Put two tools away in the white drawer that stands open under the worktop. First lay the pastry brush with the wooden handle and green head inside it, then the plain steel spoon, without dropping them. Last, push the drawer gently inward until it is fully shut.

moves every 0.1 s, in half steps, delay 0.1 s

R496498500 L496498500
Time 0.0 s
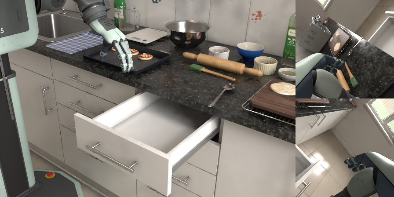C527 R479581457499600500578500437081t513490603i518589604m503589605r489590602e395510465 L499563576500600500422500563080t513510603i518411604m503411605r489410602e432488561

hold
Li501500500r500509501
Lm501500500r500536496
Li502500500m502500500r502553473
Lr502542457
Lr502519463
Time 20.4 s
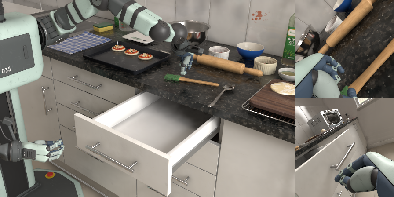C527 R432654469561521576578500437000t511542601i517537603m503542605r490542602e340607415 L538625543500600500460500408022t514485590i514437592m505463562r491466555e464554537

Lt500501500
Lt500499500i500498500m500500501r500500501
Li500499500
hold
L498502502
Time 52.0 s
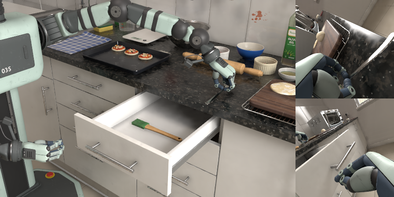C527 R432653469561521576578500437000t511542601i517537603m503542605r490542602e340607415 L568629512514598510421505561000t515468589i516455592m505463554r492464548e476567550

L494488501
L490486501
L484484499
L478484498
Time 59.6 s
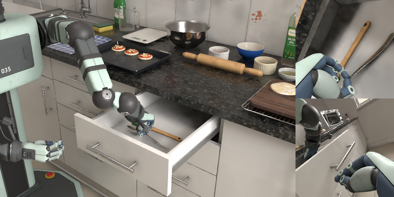C527 R431653469561521576578500437000t511542601i517537603m503542605r490542602e340607415 L498663496490598515437506422000t515467590i516456592m505463554r492464548e447578508

L500502502
L498502502
L500498504
L500498504
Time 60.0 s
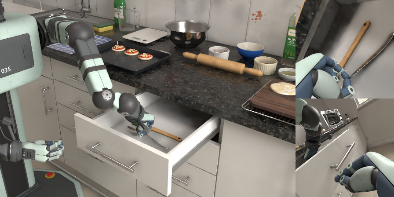C527 R431653469561521576578500437000t511542601i517537603m503542605r490542602e340607415 L498664496490598515437506422000t514467590i516456592m505463554r492464548e447578508

hold
hold
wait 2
Lt501497499
Lt500499499i500501499
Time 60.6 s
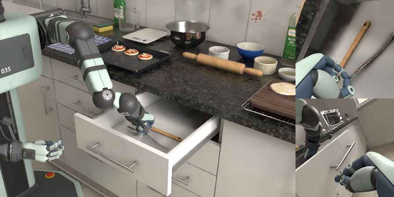C527 R431653469561521576578500437000t511542601i517537603m503542605r490542602e340607415 L498664496490598515437506422000t514467590i516456592m505463554r492464548e447578508

Lt500501500i500499500
hold
Lt500501500i500499500
Lt500501500i500499500
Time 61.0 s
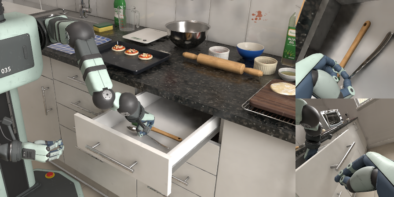C527 R431653469561521576578500437000t511542601i517537603m503542605r490542602e340607415 L498664496490598515437506422000t514468590i516455592m505463554r492464548e447578508

L498500502t500503500i500497500
Lt500507500i499493499m500500503r500501503
Lt500509501i499491500m500501506r500501504
L500498504t500506501i499493500m500501506r500501505
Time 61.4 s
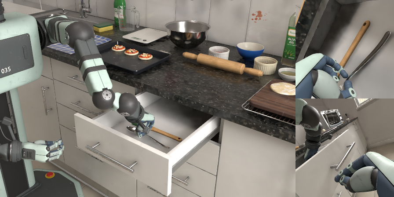C527 R431653469561521576578500437000t511542601i517537603m503542605r490542602e340607415 L498664496490598515437506422004t514473590i515450592m505463556r492465550e447578508

Lt500502501m500500505r500501504
hold
hold
Lr500500501
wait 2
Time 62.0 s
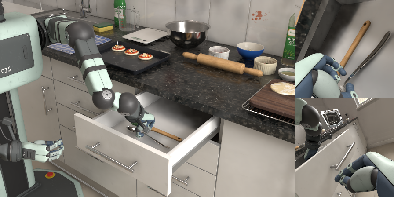C527 R431653469561521576578500437000t511542601i517537603m503542605r490542602e340607415 L498664496490598515437506422010t514477591i515444592m505463562r492466555e447578508

hold
hold
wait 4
L500496502
L500492504
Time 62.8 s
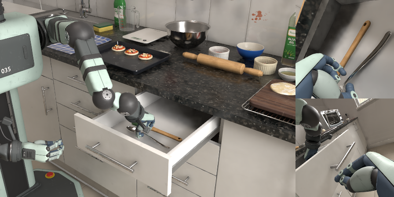C527 R431653469561521576578500437000t511542601i517537603m503542605r490542602e340607415 L498664496490598515437506422010t514477591i515444592m505463562r492466555e447578508

L498486504
L498480504
L500474504
L500464502
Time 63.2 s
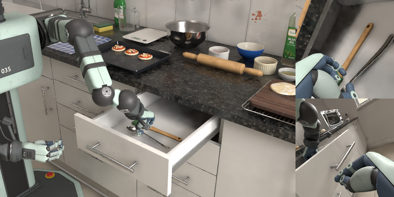C527 R431653469561521576578500437000t511542601i517537603m503542605r490542602e340607415 L498661496490598515437506422010t514477591i515444592m505463562r492466555e447576508

L500458502
L500468502
hold
hold
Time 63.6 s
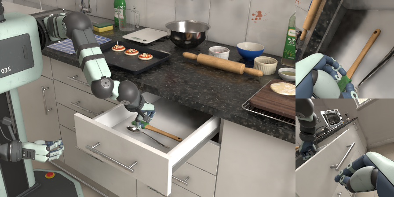C527 R431653469561521576578500437000t511542601i517537603m503542605r490542602e340607415 L498654496490598515437506422010t514477591i515444592m505463562r492466555e446571509

hold
L500490504t500501500i500499500
L500480504t500504500i499496500
L498466504t500508500i499493500
L498454504t499510501i499490499
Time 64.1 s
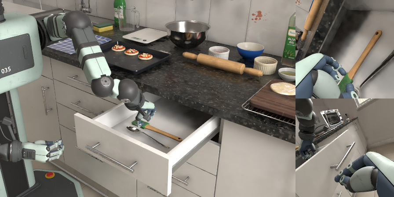C527 R431654469561521576578500437000t511542601i517537603m503542605r490542602e340607415 L498652496490598515437506422012t514478591i514443592m505463562r492466555e445570509

L499442506t499511501i499489500
L501434508t499511504i499489504
L503430510t499511508i499492508
L503428514t500511510i500490511
